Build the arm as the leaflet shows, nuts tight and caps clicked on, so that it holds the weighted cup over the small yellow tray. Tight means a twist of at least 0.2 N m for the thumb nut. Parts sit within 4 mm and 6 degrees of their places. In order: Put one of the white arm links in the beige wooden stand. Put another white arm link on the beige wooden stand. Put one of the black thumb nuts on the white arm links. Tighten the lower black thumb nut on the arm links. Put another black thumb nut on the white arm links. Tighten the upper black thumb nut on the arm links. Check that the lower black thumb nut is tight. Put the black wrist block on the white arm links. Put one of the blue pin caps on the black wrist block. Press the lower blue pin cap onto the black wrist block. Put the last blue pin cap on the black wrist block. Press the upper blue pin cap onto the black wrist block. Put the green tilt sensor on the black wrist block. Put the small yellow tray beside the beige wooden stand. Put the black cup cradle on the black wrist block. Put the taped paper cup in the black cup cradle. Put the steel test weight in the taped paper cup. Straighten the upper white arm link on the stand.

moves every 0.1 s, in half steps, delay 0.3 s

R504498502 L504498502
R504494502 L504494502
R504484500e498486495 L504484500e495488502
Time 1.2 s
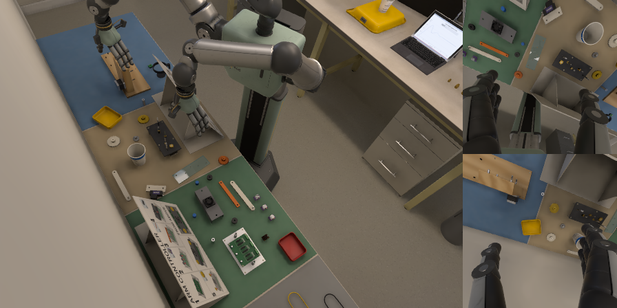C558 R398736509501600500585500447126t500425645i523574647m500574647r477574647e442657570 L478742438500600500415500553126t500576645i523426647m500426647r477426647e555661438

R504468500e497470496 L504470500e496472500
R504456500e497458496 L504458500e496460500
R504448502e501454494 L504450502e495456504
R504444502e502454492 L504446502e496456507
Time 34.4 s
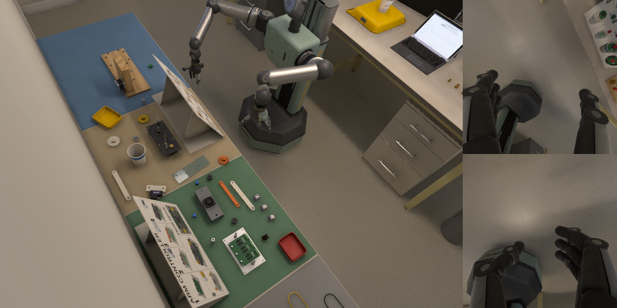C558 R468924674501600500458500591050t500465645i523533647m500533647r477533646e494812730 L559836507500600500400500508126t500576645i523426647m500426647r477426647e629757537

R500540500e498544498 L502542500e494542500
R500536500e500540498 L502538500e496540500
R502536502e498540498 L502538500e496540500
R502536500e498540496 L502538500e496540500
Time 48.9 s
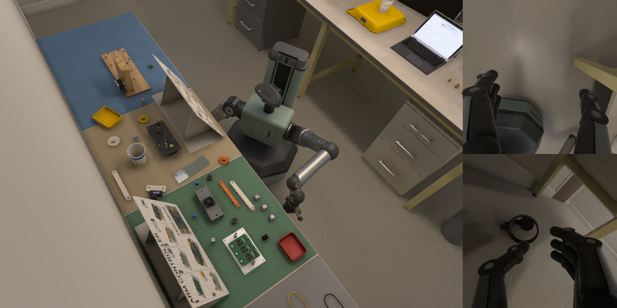C558 R383999581416524549521431569034t500473645i523525647m500525647r477525646e480971603 L615924423500600500410500457126t500576645i523426647m500426647r477426647e660847483

hold
R499498501t500501500i500498500m500498500r500499500
R493502504t500504500i500495500m500494500r500496500
R487504507
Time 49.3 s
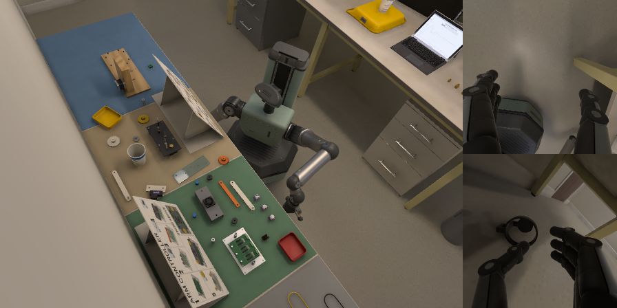C558 R380999582416523549521431569034t500473645i523525647m500525647r477525646e479971603 L615924423500600500410500457126t500576645i523426647m500426647r477426647e660847483

R483506509500500497500t500504500i500496500r500496500
R478508512t500500501i500499500m500499500r500501500
R475508515500500497500t500503499i500498499m500498499r500499500
R476510513t500501500i500499500m500499500e494492503
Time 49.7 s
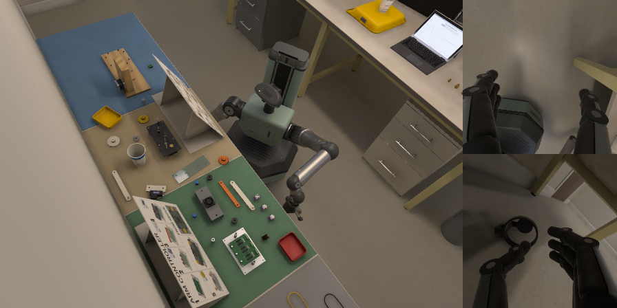C558 R378999583416523549521431569027t500476644i523521647m500521647r477522646e479971602 L615924423500600500410500457126t500576645i523426647m500426647r477426647e660847483

R475508515499498499500r500500501
R475506515t500503500i500499500m500498500r500499500
R478504515t500507498i500497499m500496499r500497499
R480504512t500499500i500501500m500501500r500499500
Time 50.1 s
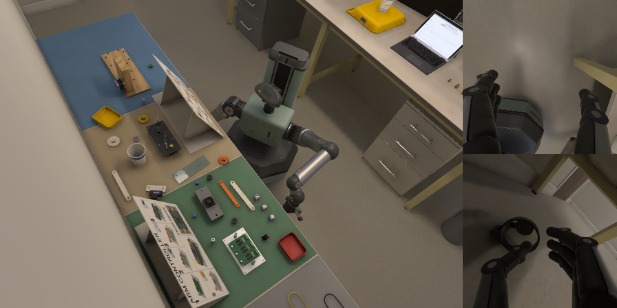C558 R373999586417525549520431569023t500478644i523519646m500519646r477521646e478970602 L615924423500600500410500457126t500576645i523426647m500426647r477426647e660847483

R485502507t500499500i500501500m500501500r500499500
R490502507i500501501
Rt500499501m500501500
R499498501
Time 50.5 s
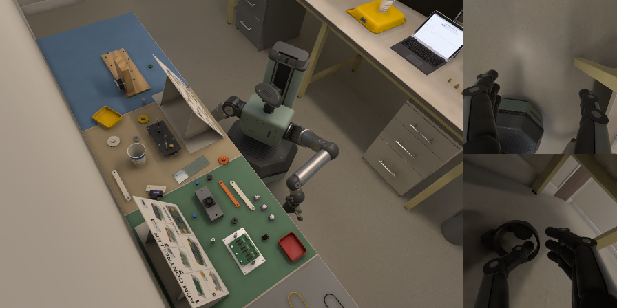C558 R368999589416525549519431569019t500481644i523518646m500517646r477520646e477969601 L615924423500600500410500457126t500576645i523426647m500426647r477426647e660847483

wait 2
Rt500501500i500498500m500499500r500499500
Rt500505500i500494500m500496500r500496500
hold
Rt500505500i500494500m500496500r500496500
Rt500505500i500494500m500495500r500496500
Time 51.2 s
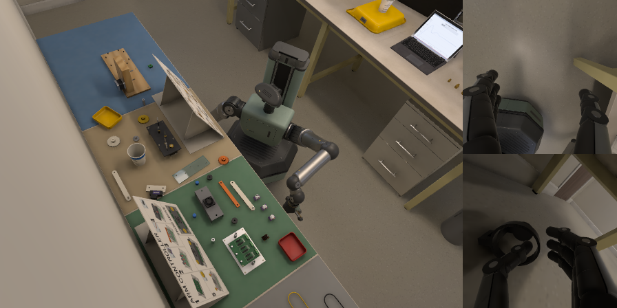C558 R367999590416525548519431570022t500479645i523519647m500519646r477520646e477969601 L615924423500600500410500457126t500576645i523426647m500426647r477426647e660847483

Rt500505500i500494500r500496500
Rt500505500i500494499m500495500r500496500
Rt500505500i500494499m500495500r500495500
Rt500505500m500495500r500495500
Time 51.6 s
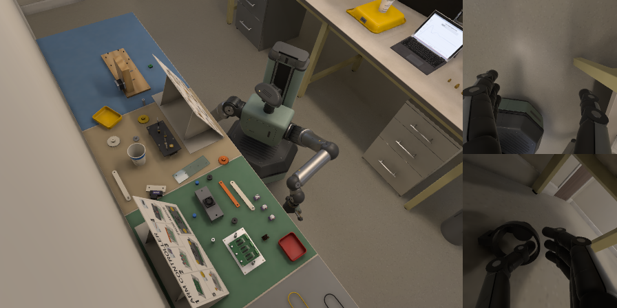C558 R367999590416525548519431570012t500484645i523512647m500514646r477515646e477969601 L615924423500600500410500457126t500576645i523426647m500426647r477426647e660847483

Rt500505500i500497500m500495500r500495500
Rt500501500m500499500r500495500
Ri500501500r500498500
Rt500507497i500498499m500496498r500498499
